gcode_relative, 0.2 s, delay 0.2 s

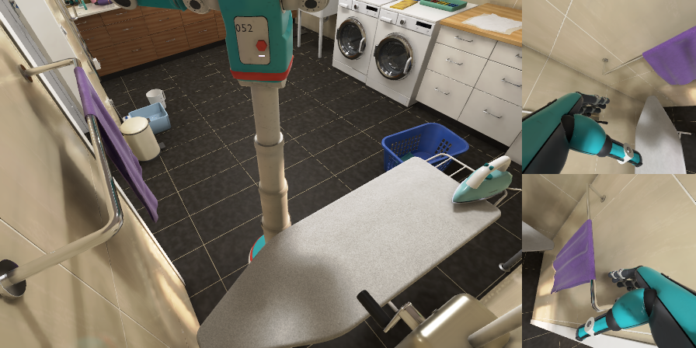R 220 -336 1630, 0 0 -100, 100 0 0, 63, tips 10 -8 81, 14 69 82, 3 70 83, -8 70 80, -19 69 68. L 253 -29 1692, 0 0 -100, -100 0 0, 63, tips 10 8 81, 14 -69 82, 3 -70 83, -8 -70 80, -19 -69 68. Camera 816 241 1771, -65 -24 -72, -25 96 -9

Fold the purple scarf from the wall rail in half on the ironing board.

T1 G91 G1 X0.1 Y-0.5 Z-6.8
T2 G91 G1 X0.1 Y-0.5 Z-6.0
